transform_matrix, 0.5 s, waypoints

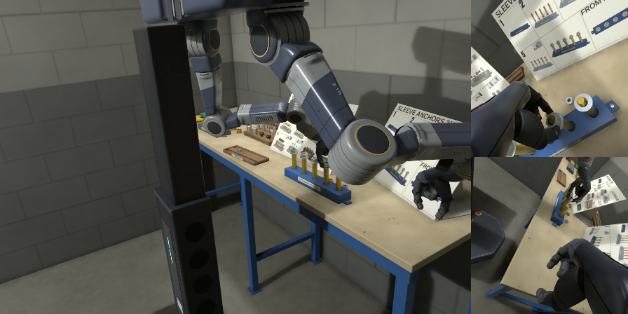R 376 -406 143, 0 0 -100, 14 99 0, 23, tips 16 20 124, 15 73 125, 7 43 74, -10 41 66, -21 39 60. L 433 17 119, 0 1 -100, -100 1 0, 9, tips 15 -29 124, 16 -63 125, 7 -44 70, -10 -40 62, -21 -39 56. Base. Camera -359 -833 595, 42 83 -35, 87 -48 -8
right matrix: -0.990 0.138 0.000 0.376 0.138 0.990 -0.004 -0.406 -0.001 -0.004 -1.000 0.143; gripper: 0.023; thumb: 0.016 0.020 0.124; index: 0.015 0.073 0.125; middle: 0.007 0.043 0.074; ring: -0.010 0.041 0.066; little: -0.021 0.039 0.060
left matrix: -0.008 -1.000 -0.003 0.433 -1.000 0.008 0.006 0.017 -0.006 0.003 -1.000 0.119; gripper: 0.009; thumb: 0.015 -0.029 0.124; index: 0.016 -0.063 0.125; middle: 0.007 -0.044 0.070; ring: -0.010 -0.040 0.062; little: -0.021 -0.039 0.056
base: 0.000 0.000 0.000

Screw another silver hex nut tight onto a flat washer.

right matrix: -0.990 0.138 0.001 0.376 0.138 0.990 -0.006 -0.406 -0.001 -0.006 -1.000 0.143
left matrix: -0.721 -0.693 -0.004 0.433 -0.693 0.721 0.005 0.016 -0.001 0.006 -1.000 0.119; gripper: 0.000; thumb: 0.016 -0.041 0.121; index: 0.017 -0.052 0.122; middle: 0.007 -0.044 0.065; ring: -0.010 -0.041 0.058; little: -0.021 -0.040 0.053
